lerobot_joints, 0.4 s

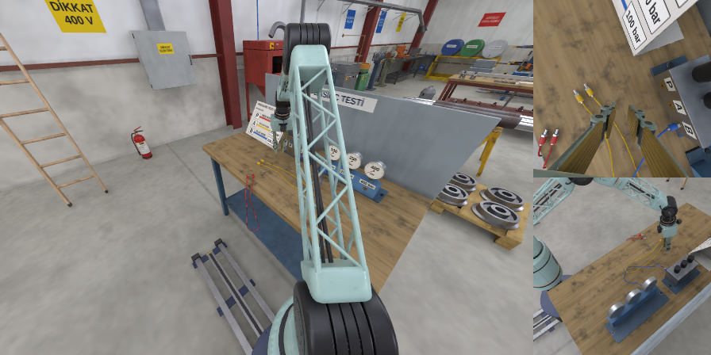R joints 38 50 75 1 48 -9, 804 -598 111, 10 -6 -99, -49 -87 0, 29. Torso joints 155. Base. Camera 46 154 716, 60 -50 -62, -65 -76 0
{"j1.pos": 38.0, "j2.pos": 50.4, "j3.pos": 75.1, "j4.pos": 1.1, "j5.pos": 47.7, "j6.pos": -9.3, "grip.pos": 16, "t1.pos": 155.0, "forward.pos": 0.0, "left.pos": 0.0, "turn_left.pos": 0.0}

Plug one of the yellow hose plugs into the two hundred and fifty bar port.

{"j1.pos": 36.3, "j2.pos": 51.2, "j3.pos": 72.9, "j4.pos": 3.8, "j5.pos": 49.7, "j6.pos": -26.6, "grip.pos": 16, "t1.pos": 155.0, "forward.pos": 0.1, "left.pos": 0.0, "turn_left.pos": 0.0}
